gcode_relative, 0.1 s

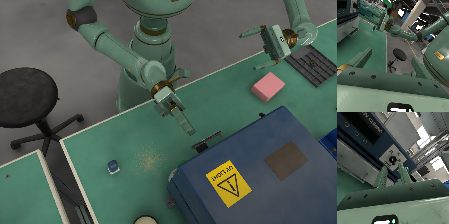R 571 -229 968, 100 0 0, 0 -50 87, 32. L 435 113 988, -19 -97 -15, -94 13 32, 110. Camera 748 -485 1530, -38 36 -85, 52 84 12

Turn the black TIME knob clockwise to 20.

T1 G91 G1 X8.2 Y0.0 Z0.3
